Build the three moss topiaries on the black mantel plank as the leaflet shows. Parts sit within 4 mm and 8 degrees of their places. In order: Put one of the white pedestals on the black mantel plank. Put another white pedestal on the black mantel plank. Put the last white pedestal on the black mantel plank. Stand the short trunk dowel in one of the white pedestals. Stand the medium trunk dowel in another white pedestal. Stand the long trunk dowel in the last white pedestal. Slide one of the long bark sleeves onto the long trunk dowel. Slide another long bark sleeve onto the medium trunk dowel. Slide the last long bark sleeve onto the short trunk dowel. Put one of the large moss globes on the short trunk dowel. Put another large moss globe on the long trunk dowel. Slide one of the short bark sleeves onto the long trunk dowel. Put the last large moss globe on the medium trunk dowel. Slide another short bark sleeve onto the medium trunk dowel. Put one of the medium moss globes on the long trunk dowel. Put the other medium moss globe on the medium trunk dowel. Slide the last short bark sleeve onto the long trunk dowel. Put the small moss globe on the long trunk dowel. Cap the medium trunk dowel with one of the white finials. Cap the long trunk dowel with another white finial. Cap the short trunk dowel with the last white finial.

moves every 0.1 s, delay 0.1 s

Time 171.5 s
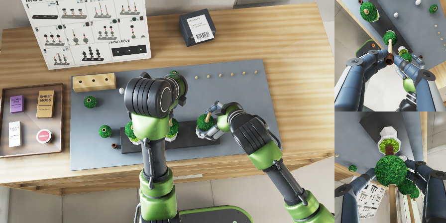C571 R531732321452586514473500404052t500465645i512535647m488534647e604694227 L501690317500600500563500578009t500514645i512488647m488487646e495690238

Rt500496500i500505500m500505500
Rt500488500i500511500m500511500
Ri500509500
Rt500492500i500506500
hold
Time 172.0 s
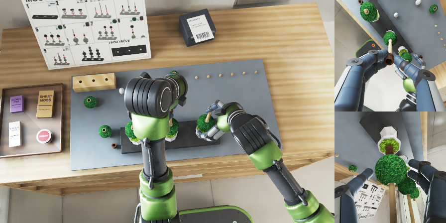C571 R531732321452586514473500404071t500456645i512544647m488543647e604694227 L501690317500600500563500578009t500514645i512488647m488487646e495690238

R501499499
R506496498
R512492497
R519487495500500499500
R526486495499500498500
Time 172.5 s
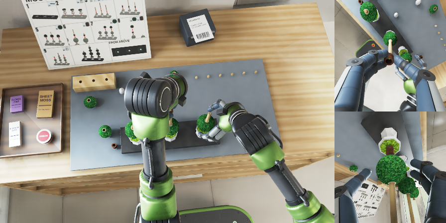C571 R533731320452586514473500404075t500453645i512546647m488546647e605694226 L501690317500600500563500578009t500514645i512488647m488487646e495690238

R536493501498498494500
R543503509497497489500t500504500i500496500m500496500
R543515519496497484500t500512500i500488500m500489500
R537523526495497481500t500512500m500488500
R529529531495497479500t500512500i500488500m500488500
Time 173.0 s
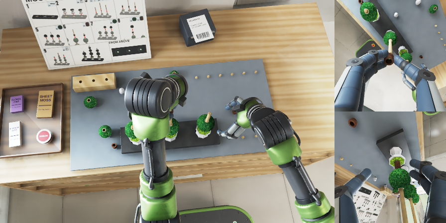C571 R549730323462592509476500403069t500457645i512542647m488543647e606694225 L501690317500600500563500578009t500514645i512488647m488487646e495690238

R524532533495498479500t500511500i500489500m500488500
R520534533496498479500t500503499i500497499m500497499
R517535531497499481500t500502500i500497500m500497500
R512532523498499486500t500502500i500498500m500498500
R507528514499499492500t500506499i500495499m500495499
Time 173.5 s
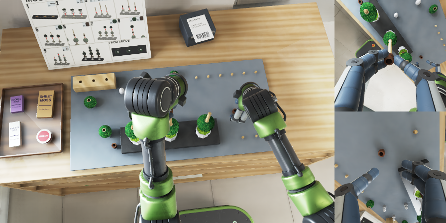C571 R561745338493600501479499402044t500469645i512530646m488530647e598692242 L501690317500600500563500578009t500514645i512488647m488487646e495690238

R504521506t500501500i500499500m500499500
R502515502t500503499i500497499m500497499
R501508500t500499500i500501500m500501500
R500503499t500503500i500498500m500498500
Rt500505499i500496499m500496499
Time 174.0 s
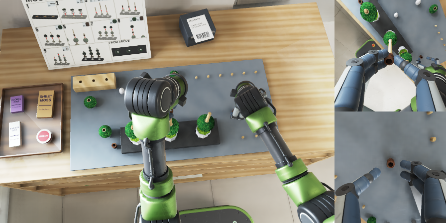C571 R563755342500600500480500402036t500473645i512526646m488527646e596691246 L501690317500600500563500578009t500514645i512488647m488487646e495690238

Rt500507499i500495499m500495499
Rt500498501i500501501m500500501
Rm500502501 L501500499
Ri500503501 L501502500499500501500
L502504501499500502500
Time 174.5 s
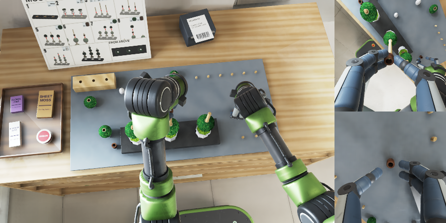C571 R563755342500600500480500402034t500474645i512525647m488525646e596691246 L501690317500600500563500578009t500514645i512488646m488487646e495690238

L502505501499500502500
L502504500
L501504499
L501503498
L501503498
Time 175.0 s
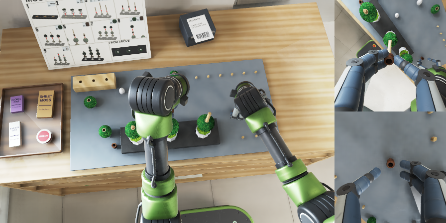C571 R563755342500600500480500402036t500473646i512526647m488526647e596691246 L502692318498600499563502578009t500514645i512488646m488487646e496691238

L501503499
L500504500
L500504499
L500504499
L500504498
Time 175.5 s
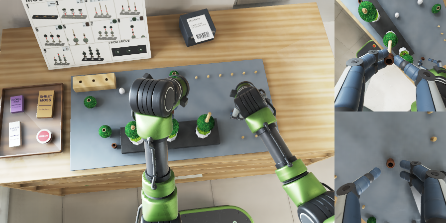C571 R563755342500600500480500402036t500473646i512526647m488526647e596691246 L502694318498600499563502578009t500514645i512488646m488487646e496691236

L500503498
hold
hold
L501501499
R501502500 L501505499
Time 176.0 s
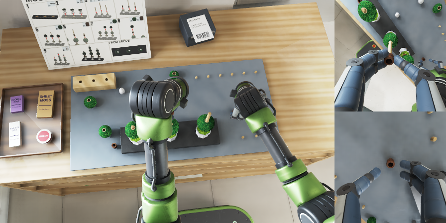C571 R563755342500600500480500402036t500473646i512526647m488526647e596691246 L502696318498600499563502578009t500514645i512488646m488487646e496691235

R501505500 L501509499
R501507500 L501515499
R501507499 L501518499
R501507499 L500521499
R501507499 L500522499
